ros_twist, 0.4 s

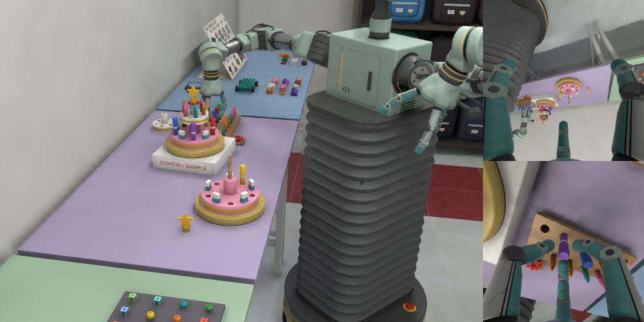R 291 -547 88, 0 0 -100, -79 -61 0, 32, tips 0 -24 147, 21 12 146, -21 12 146. L 323 379 342, 17 -39 -91, 61 76 -21, 142, tips 0 82 147, 71 -41 147, -71 -41 147. Base. Camera 1384 1116 831, -54 -73 -43, -80 59 1

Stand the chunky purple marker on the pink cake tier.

right_twist: {linear: {x: 0.001, y: 0.001, z: 0.000}, angular: {x: 0.00, y: 0.00, z: 0.00}}
right_gripper: {position: 0.020}
right_thumb: {thumb_x: 0.000, thumb_y: 0.018, thumb_z: 0.000}
right_index: {index_x: -0.013, index_y: -0.007, index_z: 0.000}
right_middle: {middle_x: 0.011, middle_y: -0.007, middle_z: 0.000}
left_twist: {linear: {x: 0.000, y: 0.000, z: 0.000}, angular: {x: 0.00, y: 0.00, z: 0.00}}
left_gripper: {position: 0.142}
left_thumb: {thumb_x: 0.000, thumb_y: 0.000, thumb_z: 0.000}
left_index: {index_x: 0.000, index_y: 0.000, index_z: 0.000}
left_middle: {middle_x: 0.000, middle_y: 0.000, middle_z: 0.000}
cmd_vel: {linear: {x: 0.000, y: 0.000}, angular: {z: 0.000}}
